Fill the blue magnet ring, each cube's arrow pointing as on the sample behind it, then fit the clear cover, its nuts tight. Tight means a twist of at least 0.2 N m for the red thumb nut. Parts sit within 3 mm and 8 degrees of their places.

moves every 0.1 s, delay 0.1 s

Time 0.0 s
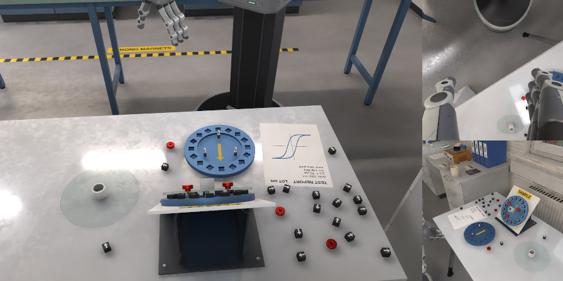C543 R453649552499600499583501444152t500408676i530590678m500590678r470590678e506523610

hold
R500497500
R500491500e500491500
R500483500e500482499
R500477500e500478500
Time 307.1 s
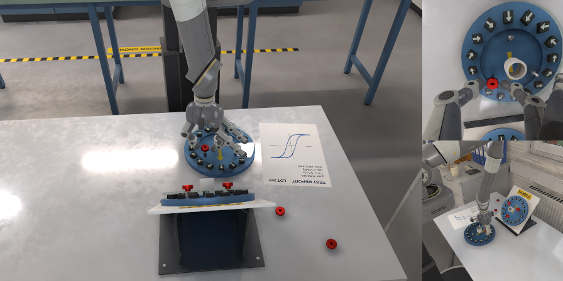C543 R494701458499600498599501484033t500471676i530625657m500527678r470624657e480537440

Rt500504500m500495500
Rt500505500m500494500
Rt500505500
Rt500506498i500498502m500490497r500499501
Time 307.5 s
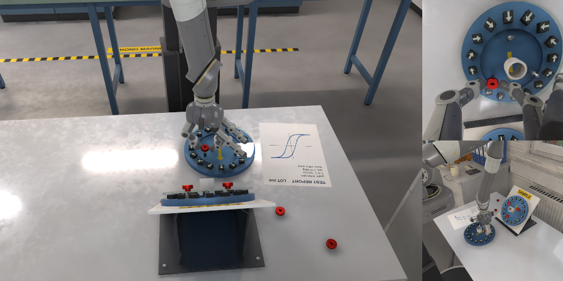C543 R494701458499600498599501483026t500474676i530625657m500523678r470624657e480537440

R500500500500503500500t500510497i500494505m500485495r500495505
R500500500500519500500t500508497i500493506m500487495r500490508
R500500500500535500500t500508498i500492506m500489496e480504500
R500500500500542500500t500507498i500492506m500491497r500492506e474505501
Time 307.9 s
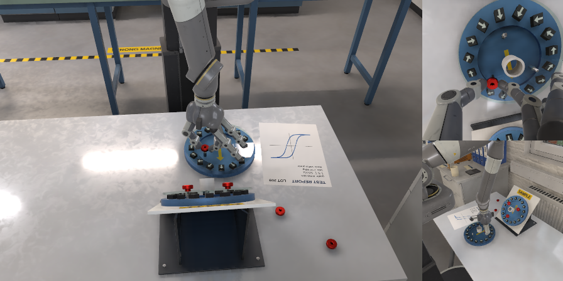C543 R494701458499600498593501464022t500476675i530619662m500521678r470618663e478537440

R500500501500544500500t500506498i500492506r500492506e470507502
R500500500500544500500i500492505m500492497r500492505e468508504
R500501500500543500500t500505499i500492505r500492505e467509505
R499501500500543499500i500492505m500493498e467510506
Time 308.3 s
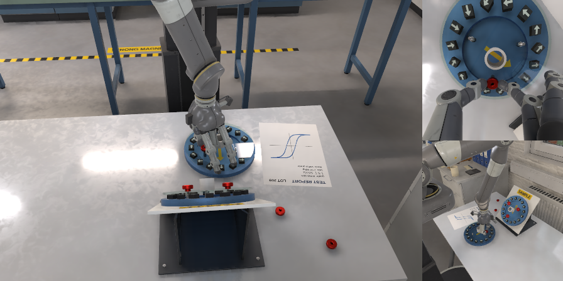C543 R495701457497600500550501414022t500476675i530609669m500521678r470608670e466540441

R499501500500543499500i500492505m500492498r500494503e467511507
R499501500500543500500i500493504r500494503e467513508
R500500500500540500500e470513509
R500500500500524500500m500493498r500495502
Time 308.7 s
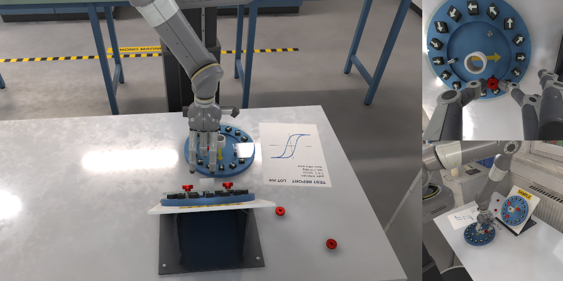C543 R495701457498600502486501401022t500476676i530601674m500521678r470601673e452545444

R500501500500508500500t500504499m500494498r500499501
Rt500503499i500503498m500495499r500503499
Ri500506497m500496499r500507497
Rt500502499i500505497m500497499r500504497
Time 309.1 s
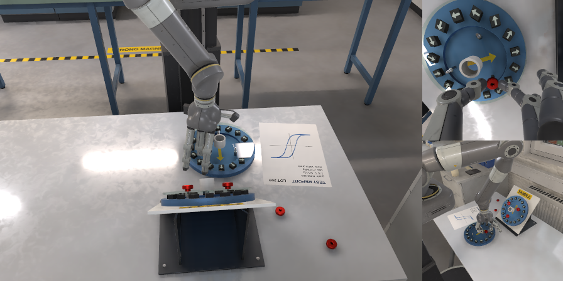C543 R495701457498600502472501404022t500476676i530601674m500521678r470601674e448547445

Rt500501500i500499500m500499500r500499500
Rt500499500i500495502m500501500r500495502
Rt500498500m500502500r500496502
Rt500497500m500503500
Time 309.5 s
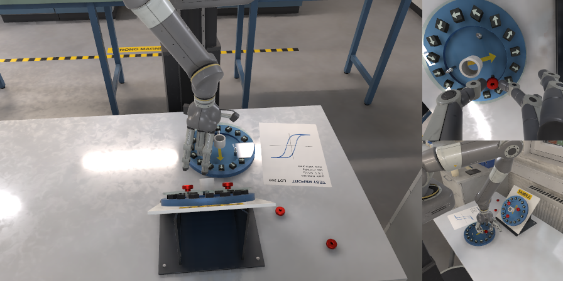C543 R495701457498600502472501404024t500475676i530601673m500523678r470601673e448547445

Rt500496500m500504500
hold
Ri500511494r500512493
Ri500518489r500516490
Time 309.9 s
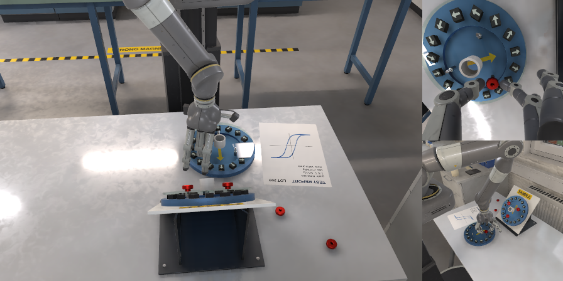C543 R495701457498600502472501404032t500471676i530600674m500526678r470600674e448547445

Ri500519487m500501500r500516490
R500500500500496500500i500514490r500514490
R500500500500477500500i500509493r500510492
R501500500500456500500r500507494e527488492
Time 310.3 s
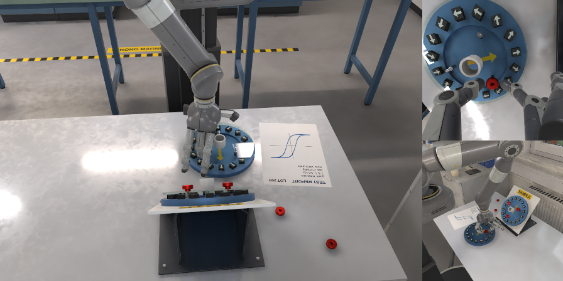C543 R495701457498600502480501402033t500471676i530621660m500527678r470619662e449547445

R501499501500447500500i500502498
R500499501500446500500i500502498r500502498
R500500500500446500500e538488493
R500500500500446500500e536491495
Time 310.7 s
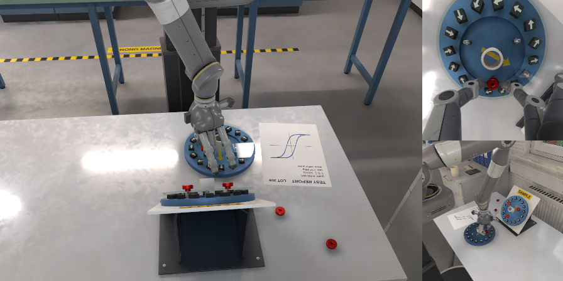C543 R494701458498600500556501417033t500471676i530624657m500527678r470624657e463541441

R500500500500447500500e536492496
R500500500500451501500e534493498
R500500500500470501500e521496499
R500500501501490500500
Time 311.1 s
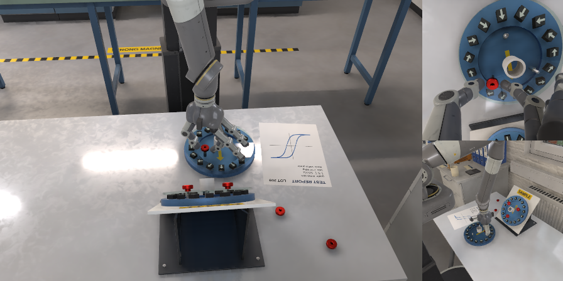C543 R494702458499600498598501479033t500471676i530625657m500527678r470624657e477538440

hold
R500500500
Rt500505500m500495500
Rm500494500
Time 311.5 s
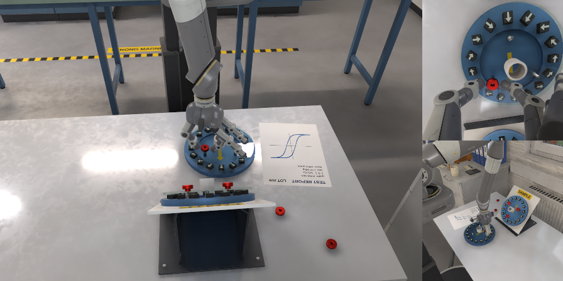C543 R494701458499600499598501483033t500471676i530625657m500527678r470624657e479538440

Rt500501500m500498500
Rt500507498i500497503m500490497r500498502
R500500500499503500500t500509497i500493506m500486495r500494505
R500500500500519500500t500511497m500484495r500493506
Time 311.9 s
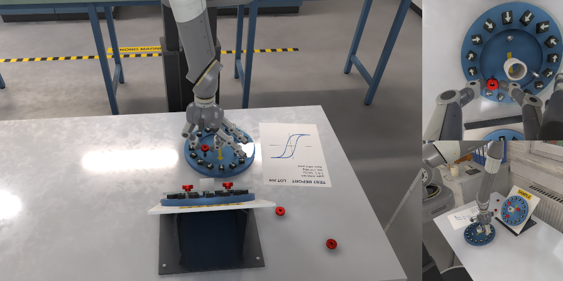C543 R494701458499600499598501482023t500475676i530624658m500522678r470623658e479538440

R499499499500535500500i500492506m500486495r500492506
R499499499500542500500i500492506m500487495r500492506e473505502
R499500499500543500500t500507498i500492506m500489496r500492506e469506503
R499500499500543500500t500506498i500492505m500491497r500492505e469507504
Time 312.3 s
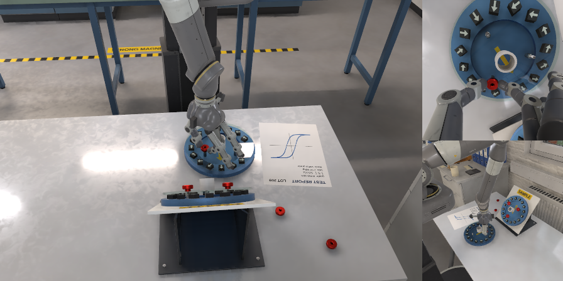C543 R494701458498600500576501435021t500476676i530614665m500521678r470614665e472539440

R500499500500543500500t500505498i500492505m500492497r500492505e468508505
R500499500500542500500i500492505m500493498r500492505e467510506
R500500500500542500500t500504499i500492505m500494498r500492504
R500500500499542500500i500494503m500493498r500493504
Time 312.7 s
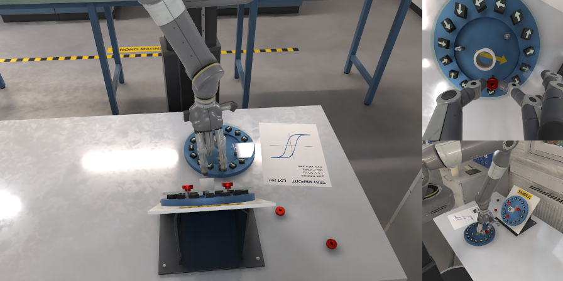C543 R495701457498600501520502402022t500476676i530605672m500521678r470605671e459543442

R500499500499540500500i500497501e470512509
R500499500500525499500i500498500e479508507
hold
Rm500494498r500501500
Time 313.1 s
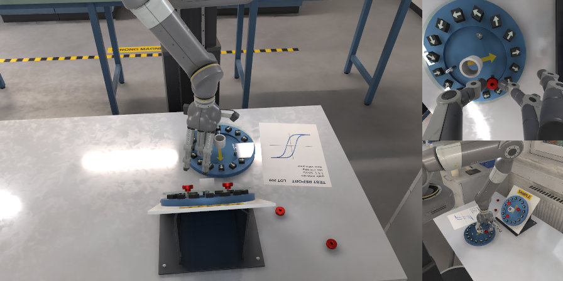C543 R495701457499600502473501404022t500476676i530599674m500521678r470599674e448547445

Ri500502499m500495498r500502499
Rt500503499m500496499r500502499
Rt500501500i500501500m500499500r500499500
Rt500499500i500499501m500501500
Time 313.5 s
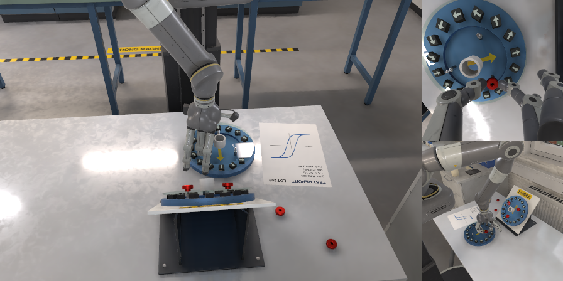C543 R495701457499600502474501404023t500475676i530601673m500522678r470600674e447547445

Rt500498500i500498501m500502500
Rt500496500m500503500
Rt500496500m500504500
Ri500506497r500506497
Ri500515491r500514492
Ri500519488r500516490
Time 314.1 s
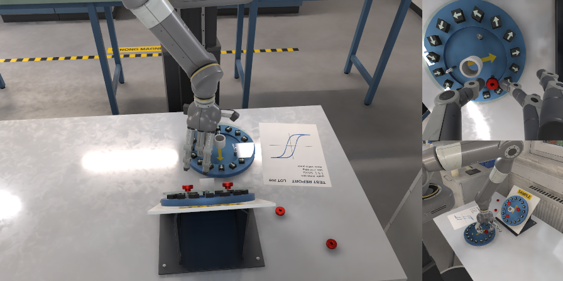C543 R495701457499600502474501404031t500471676i530600674m500526678r470600674e447547445

Ri500517488m500501500r500516489
R500500500500496500500i500511492r500513491
R500500500500477500500i500507494r500509493
R500500500500457500500i500505496r500505496e529488492
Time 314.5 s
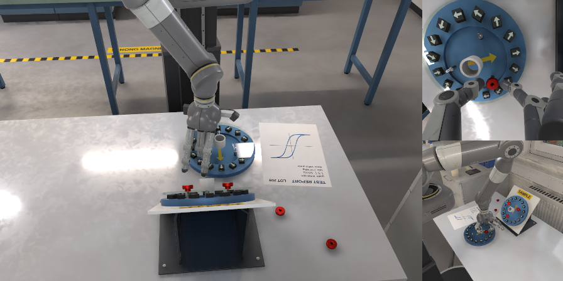C543 R495701457499600501476501403033t500471676i530620661m500527678r470619662e448547445

R501500500500448500500r500503498e535487491
R500500500500446500500e538487492
R500500500500446500500e539488493
R500500500500447501500r500501499e538490495
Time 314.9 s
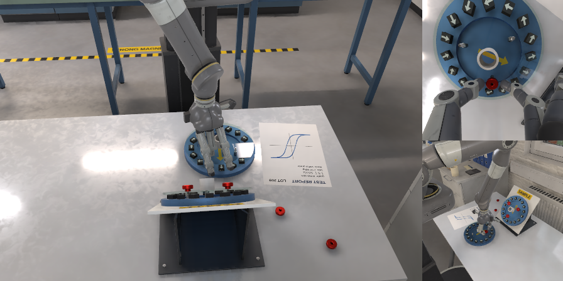C543 R495701457499600500548501412033t500471676i530625657m500527678r470624657e462541441

R500499500500447501500
R500500501500451500500
R500500500500470500500
R499500500500490501500
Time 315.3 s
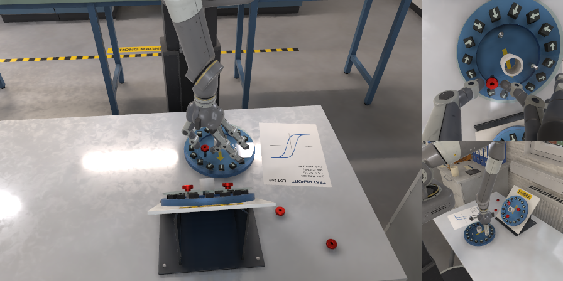C543 R494701457499600498596501474033t500470676i530625657m500527678r470623658e477538440

hold
R500500501500501500500
hold
R500500500
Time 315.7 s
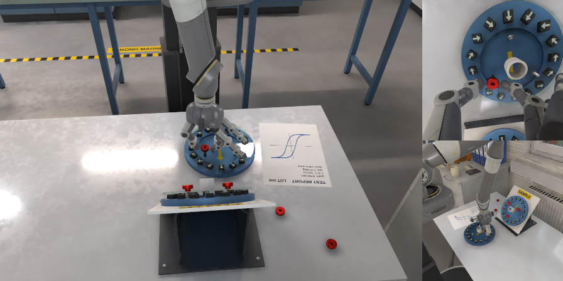C543 R494701458499600498598501482033t500470676i530625657m500527678r470623658e479537440

Rt500505500m500495500r500501499
Rt500506500
Rt500502500m500499500
Rt500507498i500497503m500490497r500500499
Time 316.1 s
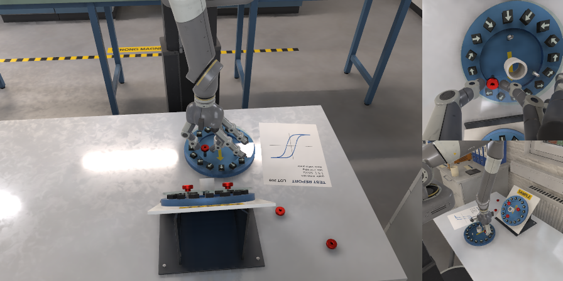C543 R494701458499600498598501482027t500473676i530625657m500524678r470623659e479538440

R500500500500503500500t500510497i500493506m500486495r500496503
R500500500500518500500t500511497i500493506m500484495r500492506
R500499500500535500500i500492506m500486496r500493506e477503501
R500499500500542500500t500508497i500492506m500488496r500495503e470505502
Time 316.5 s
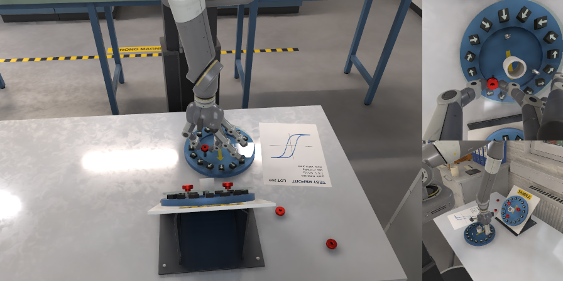C543 R494701458498600499596501471021t500476676i530619661m500521677r470615665e478538440

R499500500500543500500t500507498i500492506m500490497r500498501
R500500500500543500500t500505498i500492505m500493497r500497502
R500499500500543500500t500504499i500492505m500495498r500495503e467509506
R500499501500542499500t500503499m500496499r500497502e464511507
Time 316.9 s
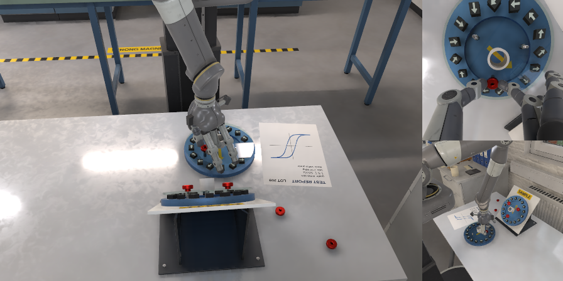C543 R494701458497600500557502418021t500476676i530611668m500521678r470609669e466541441

R500500501500542499500r500501499e467512508
R500500500500543500500t500504499i500498501m500493498r500501499e469513508
R500500500500540500500i500498501e471512509
R500500500499524500500r500498501
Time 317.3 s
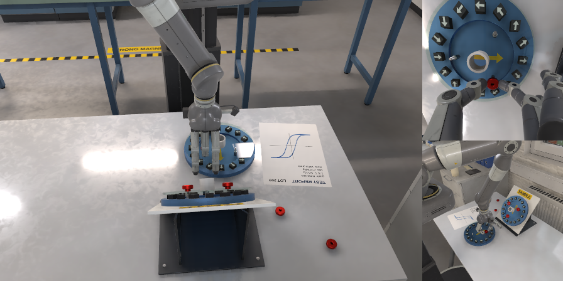C543 R495701457498600502495502400022t500476676i530605671m500522678r470608670e451545444

Rm500495499r500498501
R500500500500500500500t500503499i500501499
Ri500503498m500496499r500500499
Rt500502499i500504497r500503498
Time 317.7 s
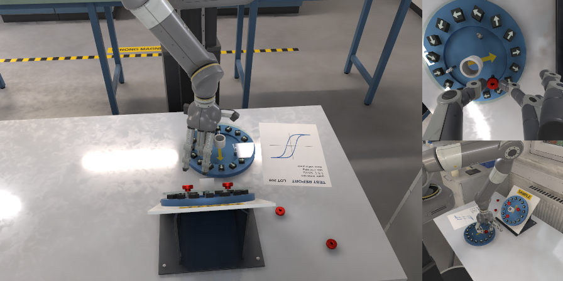C543 R495701457498600502473501404022t500476676i530604672m500522678r470606671e447548445

Ri500503498m500497499r500503498
Rt500501500i500499501m500499500r500501500
Rt500499500i500497502m500501500r500498502
Rt500498500m500502500
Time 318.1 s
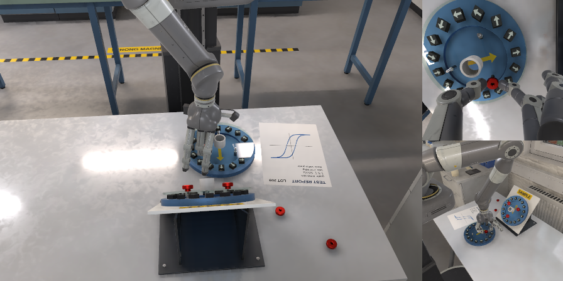C543 R495701457498600502474501403023t500476676i530607670m500522678r470608670e447548445

Rt500497500m500504500r500498501
Rt500495500m500505500
Rt500496500i500502499m500504500r500502498
Ri500511493m500502500r500511493
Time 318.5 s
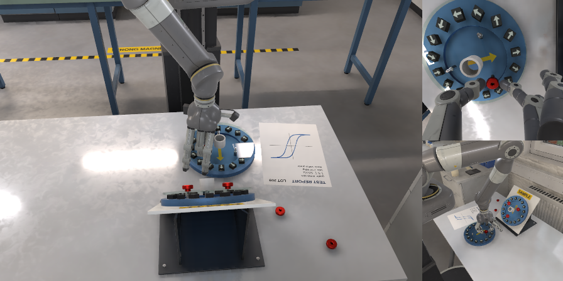C543 R495701457498600502474501403031t500472676i530604671m500526678r470605671e447548445

R500500500500497500500i500514491r500514490
R500500500500477500500i500514490r500514490
R500500500500456500500i500510492r500510492e528487491
R502500500500448500500i500507494e534486491
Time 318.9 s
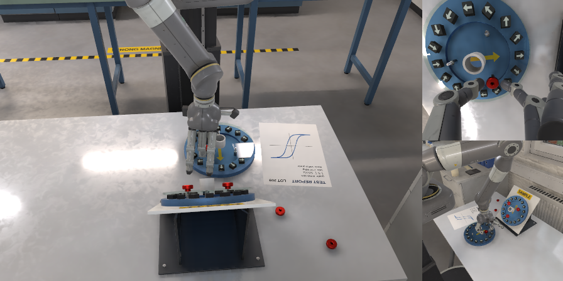C543 R495701457498600501498501400034t500470676i530619662m500528678r470620661e450546444

R501500499500447500500r500503497e538486492
R500500500500446500500e540487493
R500499500500446500500e539489494
R501500500500447501500i500501499r500501499e537491496
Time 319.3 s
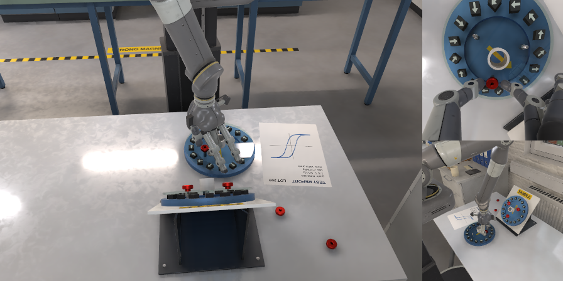C543 R494701458499600499573500431034t500470676i530624658m500528678r470624658e465540441

R500500500500451501500e533493497
R500500501501470500500
R500499500500490500500
hold
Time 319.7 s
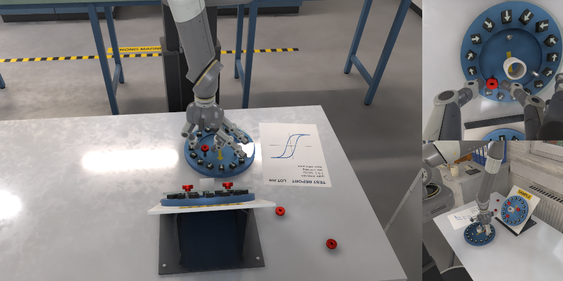C543 R494701458499600499598501483034t500470676i530624657m500528678r470624657e478538440

R500500500
Rt500505500m500495500
Rm500494500
Rt500505500
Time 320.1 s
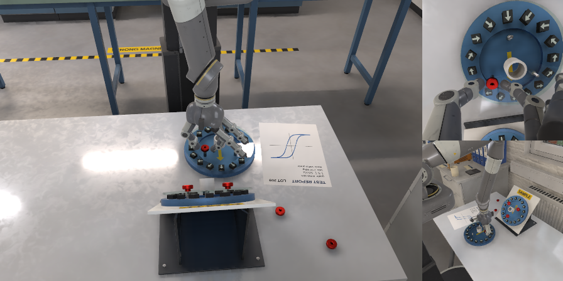C543 R494701458499600498598501482030t500472676i530625657m500526678r470624657e478538439

Rt500507498i500498502m500490497r500498502
R500500500500503500500t500513496i500494505m500481493r500494505
R500500500500519500500t500502500i500501500m500499500r500501500
R500500499500535500500
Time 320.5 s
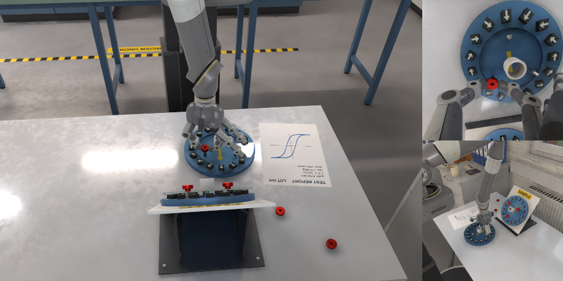C543 R494701458499600498597501477021t500476676i530621659m500520678r470621660e478538439

R500500499500542500500m500501500e474505502
R500500500500543500500t500502500i500501499e469507503
R500500500500543500500e467508505
R500500500500542499500t500503499e467509506
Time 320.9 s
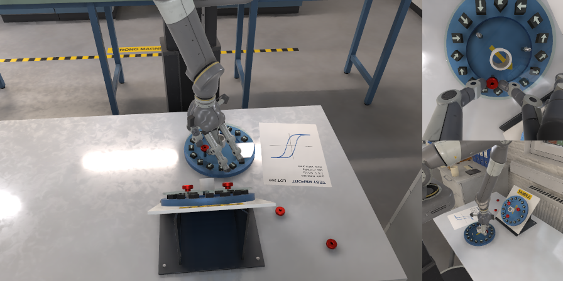C543 R494701457497600500564501423024t500475677i530625657m500522678r470624657e468540440

R500500500500542499500t500504499m500499500e468510506
R500499500500542500500e468511507
R500500500500543500500t500504499e468513509
R500500500500540500500m500498500e471513509
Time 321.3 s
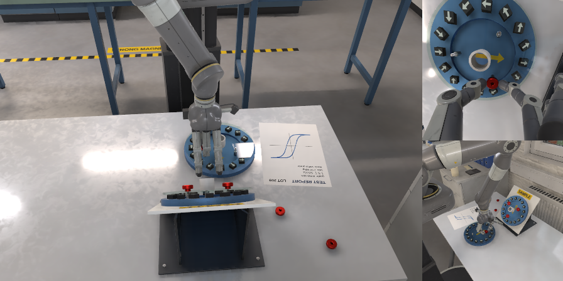C543 R495701457498600501503501400024t500475676i530625657m500523678r470625657e454544443

R500500500499524500500e482508506
Rt500504498e493503502
Rm500497499
Rt500504498
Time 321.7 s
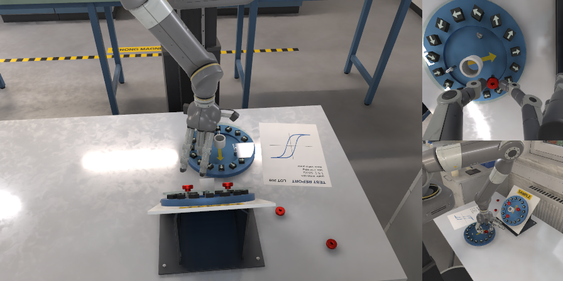C543 R495701457498600501473501404024t500476676i530625657m500523679r470625657e446548446

Rt500500499m500501499
R500500499500500500500t500497499m500504499
Rt500496499m500505499
Rm500504500
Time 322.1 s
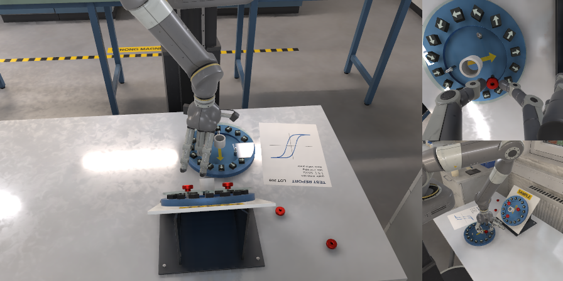C543 R495701457498600501473501404027t500474675i530625657m500524678r470625657e446548446

Rt500497500
R500500501
R500500501500496500500t500499501
R500500500500477500500t500499501
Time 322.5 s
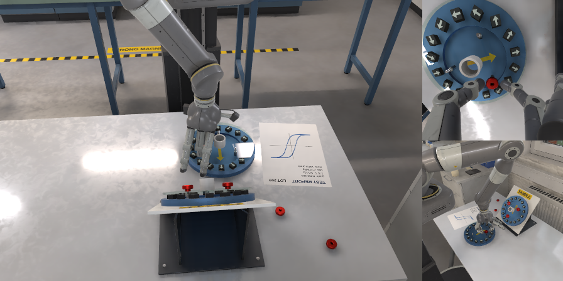C543 R495701457498600501474501403033t500471675i530625657m500527678r470625657e446548445

R501500500500457500500e529487491
R502500500500448500500e535486491
R500500500501446500500e538486491
R500500500501446500500e539487492
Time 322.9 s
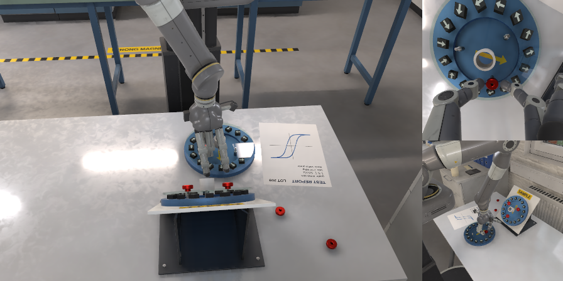C543 R495702457498600500538501408034t500470676i530625657m500527678r470625657e457544442

R500500500500446500500e538490494
R500500501500447500500e537491496
R501499501500451501500e534493498
R501499500500470501500e522496499
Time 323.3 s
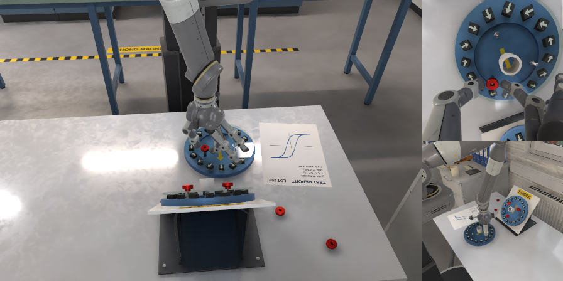C543 R494701458499600499594501465034t500470676i530625657m500527678r470625657e473539440

Re509498500
R499500500500500500500
hold
hold
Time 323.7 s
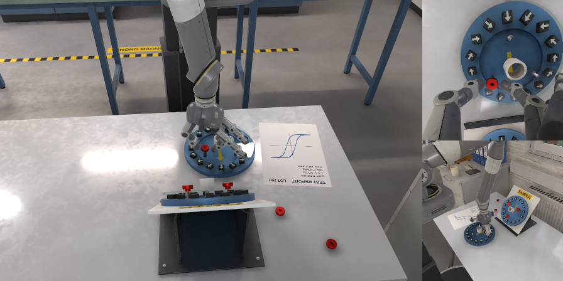C543 R494701458499600498598501482034t500470676i530625657m500527678r470625657e478538440

R500500500500500500500t500504500m500496500
Rt500505500
Rt500505500m500496500
Rt500503499m500497499
Rt500509497i500495504m500486496r500495504
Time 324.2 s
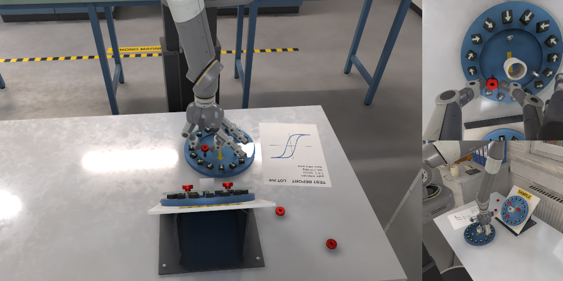C543 R494701458499600498598501482027t500474676i530625657m500524678r470625657e477538440

Rt500516494i500493506m500477491r500493506
R501500500500503500500i500493506m500477491r500493506
R500500500500518500500t500515495i500492506m500479492r500492506
R500499500500535500500t500514495i500492506m500481493r500492506
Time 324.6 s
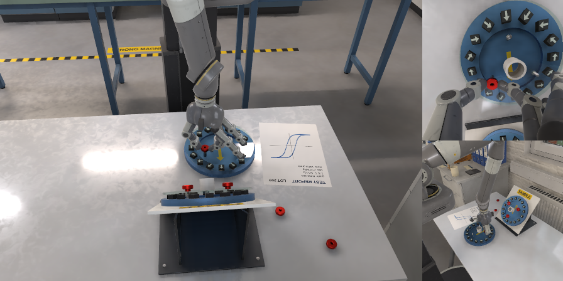C543 R494701458499600499597501477021t500476675i530618662m500520677r470618663e477538440

R500499499500542500500t500513496i500492506m500482494r500492506
R500500499500543500500t500512496i500492505m500483494r500492505e470507503
R500500500500543500500t500511496i500492505m500484494r500492505e466509504
R500500500500543500500t500511497i500492505m500486495r500492505e467510505
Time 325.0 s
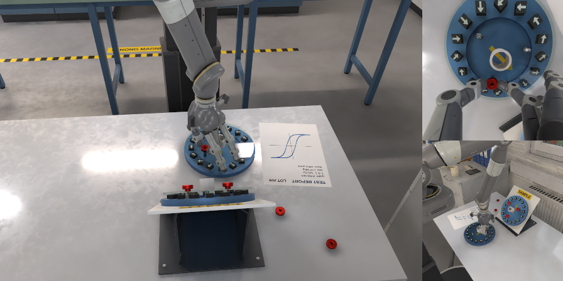C543 R495701457498600500564501423021t500476675i530608669m500520677r470608670e468540440

R499500500500542500500t500510497i500492505m500487495r500492505e467511507
R499500500500542500500i500492504m500488496
R500500500499542499500t500509497i500496502r500497501
R500500500499540500500i500497501m500489496e470514509
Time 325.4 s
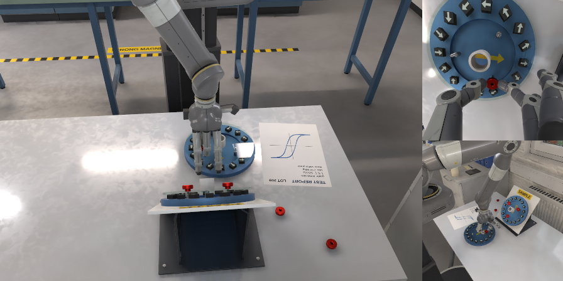C543 R495701457498600501503501400022t500476676i530599675m500521677r470600675e454545443

R500500500500525500500t500508497i500497501r500499500
Rr500497501
Rr500496502
Ri500499500r500496502
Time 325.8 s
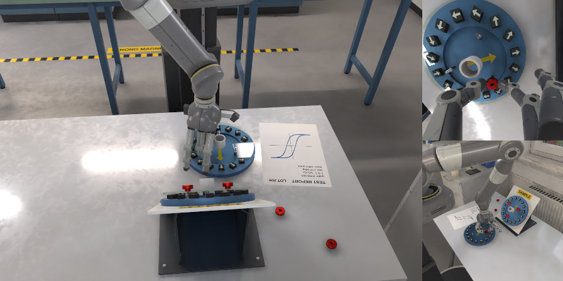C543 R495701457498600502473501404022t500476675i530595676m500521677r470598675e446548446

Rt500506498m500491497r500498501
Rt500502499m500497499r500501499
Rt500499500i500501500m500501500r500502499
Rt500498500m500502500
Rt500497500m500503500
Rt500497500m500503500
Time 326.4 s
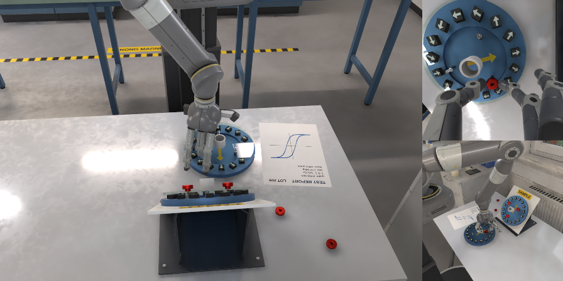C543 R495701457498600501474501404026t500474676i530596676m500523678r470597675e446548446

hold
Ri500513493m500502500r500512493
R500500500500496500500t500499500i500517491m500502500r500517490
R500501500500477500500i500520487r500516490
R500500501500457500500i500515489r500515490e527488491
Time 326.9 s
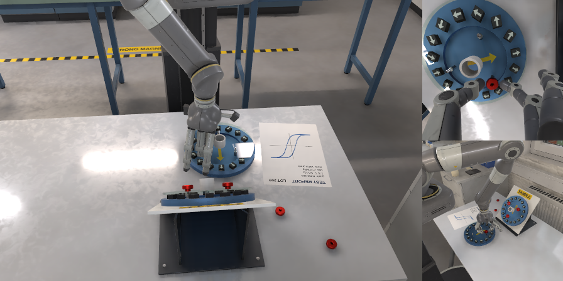C543 R495701457498600501476501403031t500471676i530605671m500526678r470606670e447548445

R500499501500448500500i500512490r500512491e533486491
R500500501500446500500i500509493r500509493e537486492
R500500500500446500500e539487493
R500499500500447500500r500502498e539488494
